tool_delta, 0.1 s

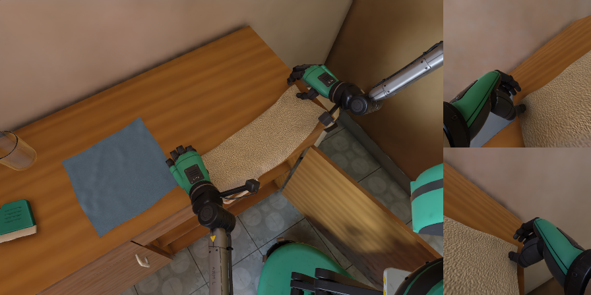R 218 683 528, -30 87 38, -51 -49 71, 32, tips 15 24 124, 21 70 126, 3 71 126, -13 69 122, -28 70 110. L -87 684 284, -22 88 42, 41 47 -78, 31, tips 15 -23 124, 21 -70 125, 4 -68 126, -13 -72 123, -29 -71 110. Camera 1518, -1 90 44, 100 1 0

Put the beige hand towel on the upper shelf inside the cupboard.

R500502495503500499506t500496499i500503500m501502499r500505499l501505499 L500498495498500500507t500503501i499496500m500495500r501499499l502496499
